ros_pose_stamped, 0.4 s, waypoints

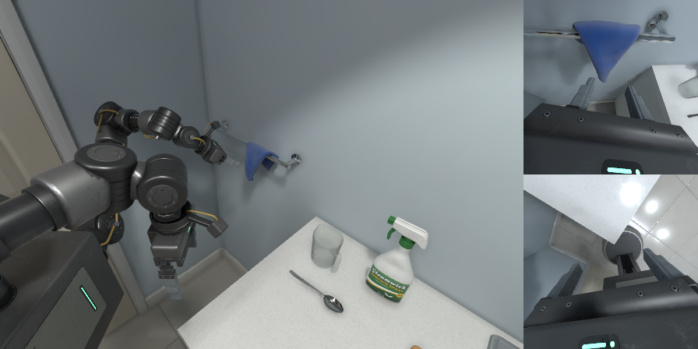R 379 77 1175, 0 0 -100, 0 -100 0, 110. L 424 582 1124, 68 37 -63, 48 -88 0, 55. Camera 532 -240 1618, 0 83 -56, 100 1 2
right_pose: {position: {x: 0.3793, y: 0.0766, z: 1.1750}, orientation: {x: 1.000, y: 0.000, z: -0.001, w: 0.000}}
right_gripper: {position: 0.1100}
left_pose: {position: {x: 0.4235, y: 0.5816, z: 1.1241}, orientation: {x: -0.874, y: -0.223, z: -0.418, w: 0.107}}
left_gripper: {position: 0.0552}

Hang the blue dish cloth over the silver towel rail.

right_pose: {position: {x: 0.3795, y: 0.0766, z: 1.1746}, orientation: {x: 1.000, y: 0.000, z: 0.000, w: 0.000}}
left_pose: {position: {x: 0.3881, y: 0.5370, z: 1.1766}, orientation: {x: -0.887, y: -0.171, z: -0.421, w: 0.081}}
